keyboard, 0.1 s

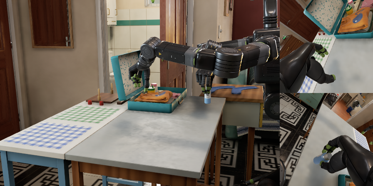R 322 321 1475, 0 100 0, -51 0 -86, 23, tips 15 26 124, 24 63 125, 6 64 126, -10 43 56, -22 41 51. L 3 278 1372, -5 99 10, 45 11 -89, 67, tips 15 -6 124, 23 -88 126, 6 -88 125, -10 -40 66, -21 -39 59. Base. Camera 460, 0 22 98, 100 2 0

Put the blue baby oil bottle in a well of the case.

R> a4 r8 w14 e3 x15 L> x1
